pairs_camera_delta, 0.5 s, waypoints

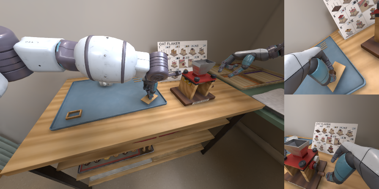R 504 -135 569, -52 74 43, -30 -63 72, 26, tips 21 26 153, 22 90 155, 9 54 93. L 43 2 577, 0 78 62, 28 60 -75, 5, tips 22 -40 153, 24 -75 155, 9 -55 81. Camera 400, 0 -78 -62

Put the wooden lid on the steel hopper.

R: position x=+0 y=+0 z=+0 grip=+1 thumb thumb_x=+0 thumb_y=-1 thumb_z=+0 index index_x=+0 index_y=+0 index_z=+0 middle middle_x=+0 middle_y=+0 middle_z=+0 | L: position x=+28 y=-130 z=-96 rotation rx=+0.2 ry=+8.4 rz=+6.4 grip=-5 thumb thumb_x=+1 thumb_y=-6 thumb_z=-1 index index_x=+1 index_y=+5 index_z=-1 middle middle_x=+0 middle_y=+0 middle_z=+0
